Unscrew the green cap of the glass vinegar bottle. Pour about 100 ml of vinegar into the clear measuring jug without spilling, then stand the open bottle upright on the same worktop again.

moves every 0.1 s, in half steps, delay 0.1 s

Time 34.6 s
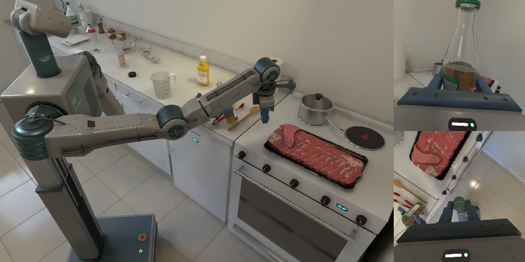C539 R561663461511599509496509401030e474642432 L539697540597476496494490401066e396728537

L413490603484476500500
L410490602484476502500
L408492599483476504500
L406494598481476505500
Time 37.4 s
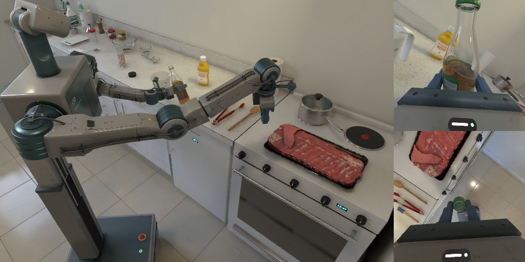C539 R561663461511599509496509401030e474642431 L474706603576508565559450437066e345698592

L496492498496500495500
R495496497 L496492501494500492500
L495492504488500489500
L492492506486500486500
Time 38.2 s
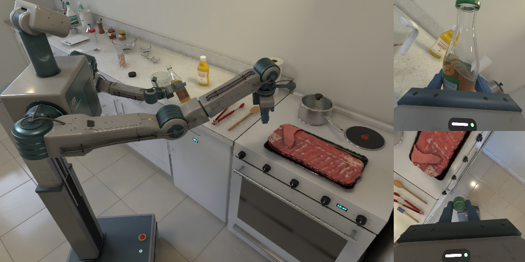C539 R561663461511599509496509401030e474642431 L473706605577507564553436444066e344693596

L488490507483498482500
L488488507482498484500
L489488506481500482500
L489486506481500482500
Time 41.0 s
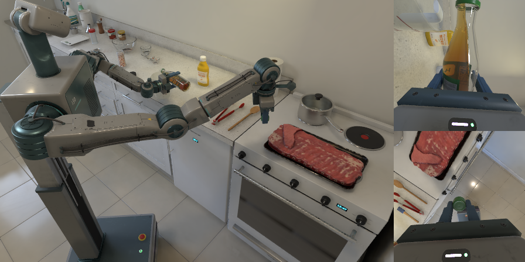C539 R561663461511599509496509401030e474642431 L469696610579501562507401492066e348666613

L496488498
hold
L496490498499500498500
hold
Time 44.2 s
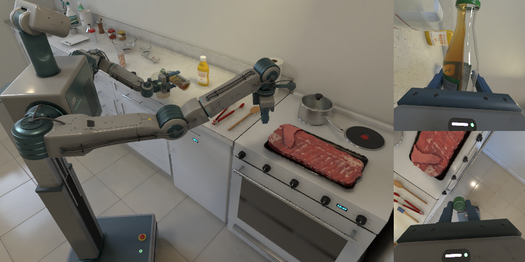C539 R561663461511599509496509401030e474642431 L469695611579501562507401492065e348666613

L498516494522500518500
L496512495518500516500
L498504497
L498498497
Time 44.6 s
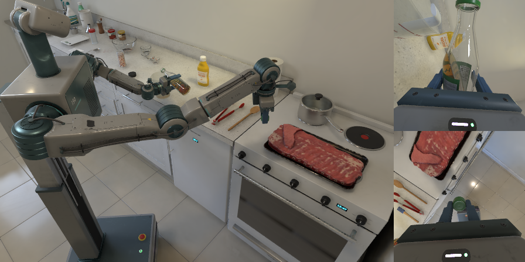C539 R561663461511599509496509401030e474642431 L469700610578502562519404479065e345674609

hold
hold
hold
hold
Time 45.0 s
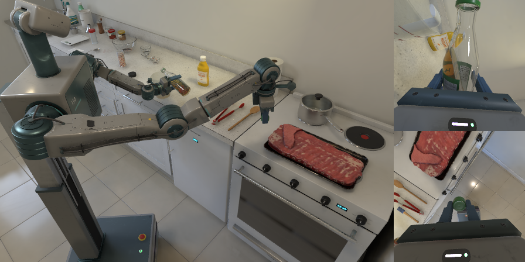C539 R561663461511599509496509401030e474642431 L469700610578502562521405478065e345675608

hold
hold
hold
hold
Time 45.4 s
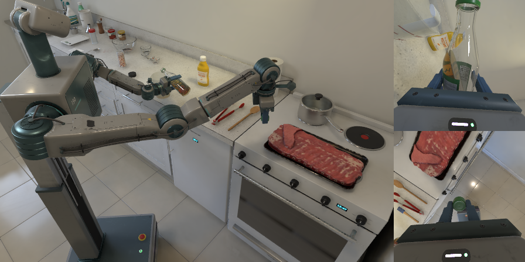C539 R561663461511599509496509401030e474642431 L469700610578502562521405478065e345675608

hold
hold
hold
hold
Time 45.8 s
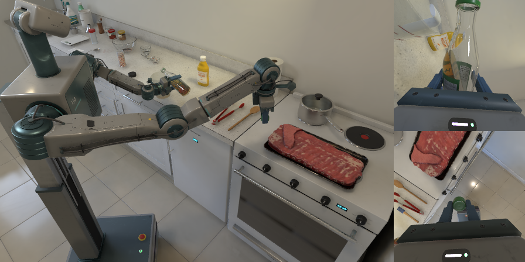C539 R561663461511599509496509401030e474642431 L469700610578502562521405478065e345675608

L498496497504500502500
L498498497508500507500
L499504496513500513500
L499508493519500518500
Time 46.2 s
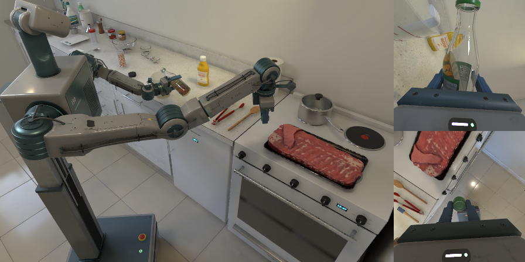C539 R561663461511599509496509401030e474642431 L469701610578502562522406476065e344675608

L503510490526500523500
L504510489530500528500
L507508487531500529500
L509506483531500529500
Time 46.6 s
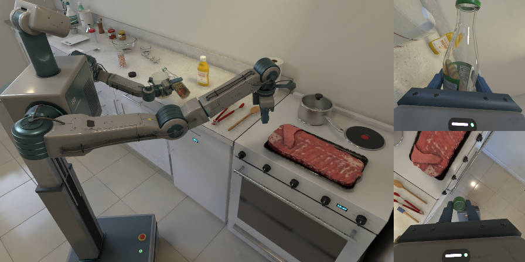C539 R561663461511599509496509401030e474642431 L470703609578504563535414462065e343682604

L511504481531500529500
L513500482532500528500
L514500486532502528500
L512500493531502529500
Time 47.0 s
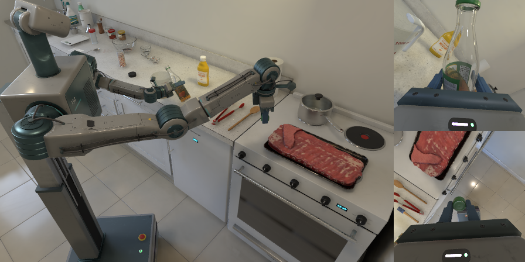C539 R561663461511599509496509401030e474642431 L472705607577507564550431447065e344691598

L511500501531500529500
L510500510531500529500
L511500517532500528500
L511498520532500528500
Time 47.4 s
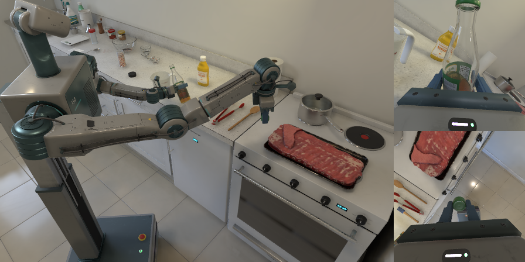C539 R561663461511599509496509401030e474642431 L475707607575508565561454436066e346696594

L509500521532500528500
L509500518531500529500
L509504518530500528500
L507510515527500524500
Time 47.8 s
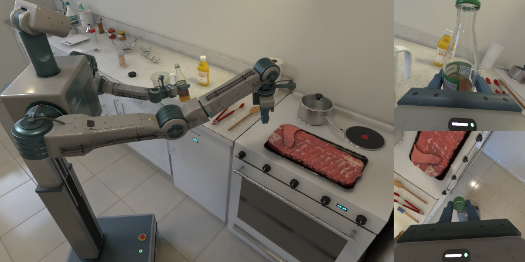C539 R561663461511599509496509401030e474642431 L478708612574508567567483428065e349697594

L504518512521500519500
L502524506513500513500
L500526503508500507500
L499524498
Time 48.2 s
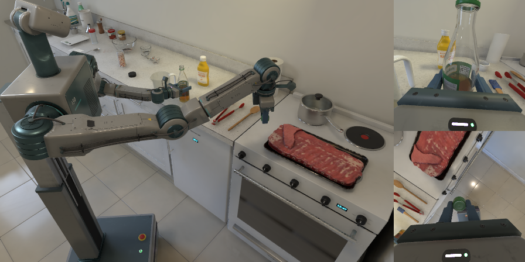C539 R561663461511599509496509401030e474642431 L479711614573509568568498427065e350699592

L496516498
hold
hold
L496498498
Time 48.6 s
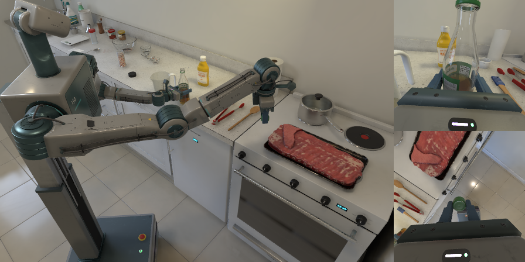C539 R561663461511599509496509401030e474642431 L479715614573508568568500427065e350702589

hold
hold
L498494497
hold
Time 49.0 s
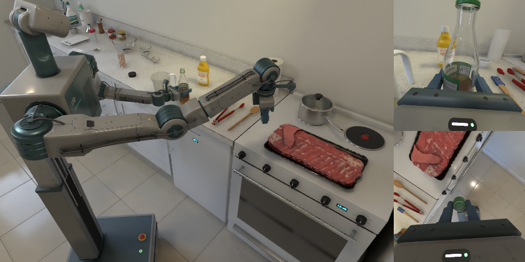C539 R561663461511599509496509401030e474642431 L479715614573508568568500427065e350702589

hold
hold
hold
hold
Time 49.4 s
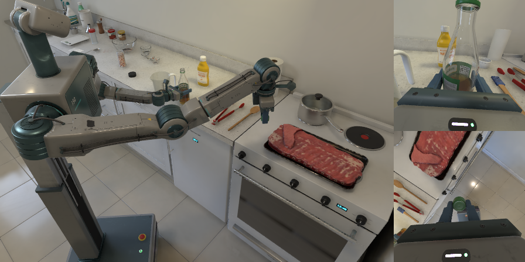C539 R561663461511599509496509401030e474642431 L479715614573509568568500427065e350702590

hold
hold
hold
hold
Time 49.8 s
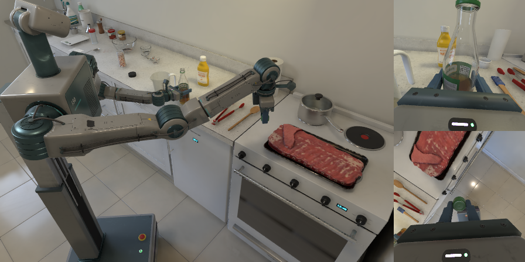C539 R561663461511599509496509401030e474642431 L479715614573509568568500427065e350702589

hold
hold
L498496497500500500540
L498496497500500500540
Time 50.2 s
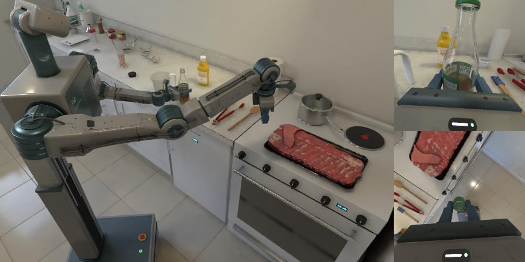C539 R561663461511599509496509401030e474642431 L479715614573509568568500427065e350702589

L498496497500500500540
L498496497500500500540
L498496497500500500540
L498496497500500500540
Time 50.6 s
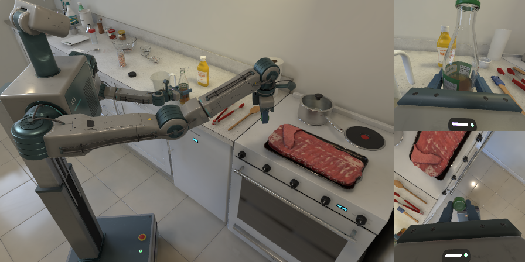C539 R561663461511599509496509401030e474642431 L479715614573509568568500427065e350702589

L498496497500500500540
L496496498500500500530
hold
hold
